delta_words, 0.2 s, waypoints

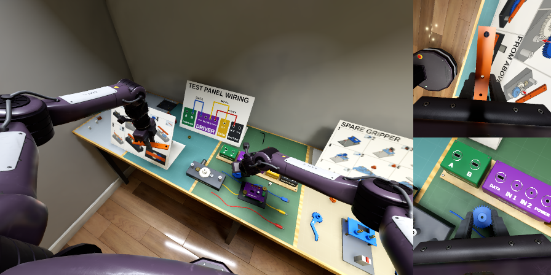R 165 721 434, -4 89 45, 100 0 10, 34. L -262 596 490, 0 100 0, 21 0 98, 25. Base. Camera 779, 0 75 67, 100 0 0

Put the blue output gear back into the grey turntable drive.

R left 1 down 16 near 1 L right 0 tipaway 0 close 25 B500500500
